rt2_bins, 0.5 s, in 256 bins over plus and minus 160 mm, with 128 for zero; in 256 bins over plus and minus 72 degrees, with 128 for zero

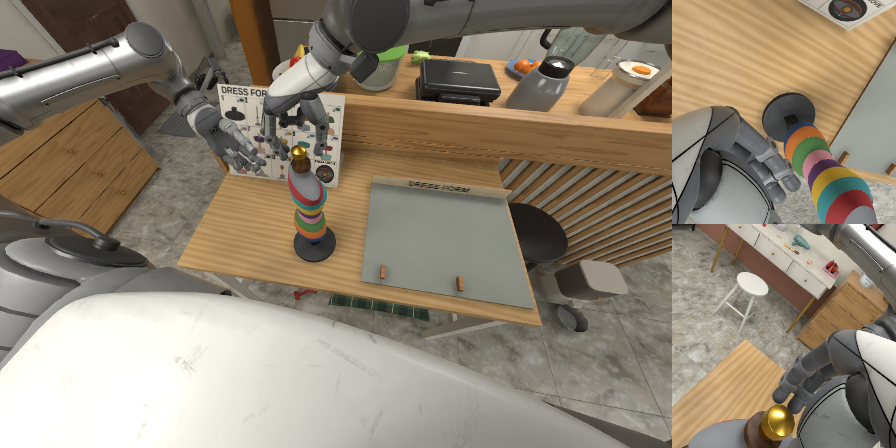R 409 186 376, -2 -4 -100, -26 97 -4, 45, tips 14 20 134, 25 81 136, 6 81 136, -11 44 71. L 431 314 300, -35 -93 -10, -7 -8 99, 27, tips 14 -24 135, 25 -68 137, 7 -66 137, -11 -43 72. Base. Camera 119 24 656, 49 16 -86, 31 -95 0

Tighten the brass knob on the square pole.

0 129 129 129 131 132 230 144 128 128 128 128 128 128 128 128 128 128 128 128 128 128 128 128 128 128 189 128 128 128 128 128 128 128 128 128 128 128 128 128 128 128
